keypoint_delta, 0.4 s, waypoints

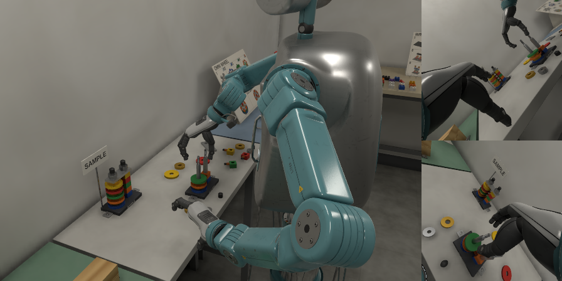R -42 568 1059, 0 100 1, -100 0 4, 62, tips 15 8 124, 21 85 126, 4 85 126. L -57 628 782, -41 77 49, 49 64 -59, 96, tips 15 12 123, 21 -106 124, 4 -106 125. Base. Camera 710, 0 44 90, 100 0 0

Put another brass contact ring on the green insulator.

R472473545497500500497499501t500501500i500500500m500500500 L501500501499500499497500497 B500500500
